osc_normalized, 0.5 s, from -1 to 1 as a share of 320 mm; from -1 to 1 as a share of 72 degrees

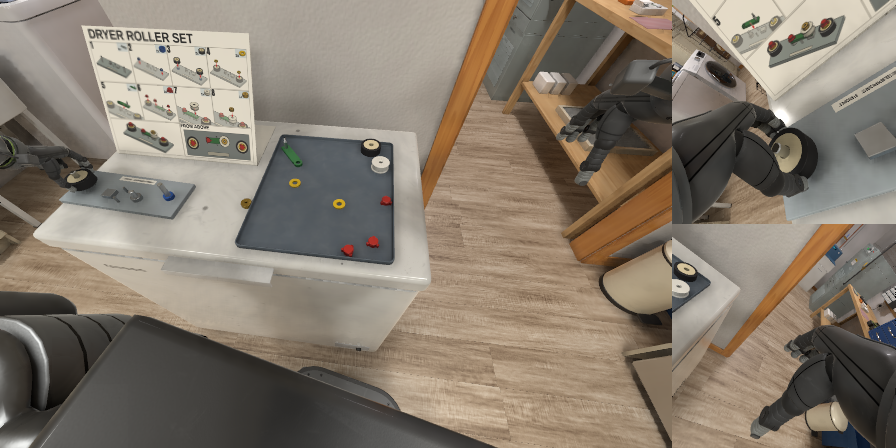R 498 -211 1092, 0 0 -100, 100 0 0, 81, tips 13 -10 103, 18 89 104, 3 89 105, -11 90 102, -24 88 86. L 365 766 887, 0 0 -100, -95 -33 0, 51, tips 12 -8 104, 20 -71 105, 5 -70 105, -9 -36 47, -18 -35 43. Base. Camera 122 23 1318, 56 18 -81, 30 -95 0

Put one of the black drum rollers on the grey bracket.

[0.001, 0.001, 0.000, 0.000, 0.000, 0.000, -1.00, 0.000, 0.000, 0.000, 0.000, 0.000, 0.000, 0.000, 0.000, 0.000, 0.000, 0.000, 0.000, 0.000, 0.000, 0.000, 0.046, -0.119, 0.120, 0.001, -0.005, -0.021, -0.40, -0.006, 0.080, 0.010, 0.007, -0.049, 0.003, -0.004, -0.049, 0.007, 0.000, 0.000, 0.000, 0.000, 0.000, 0.000, 0.000, 0.000, 0.000]
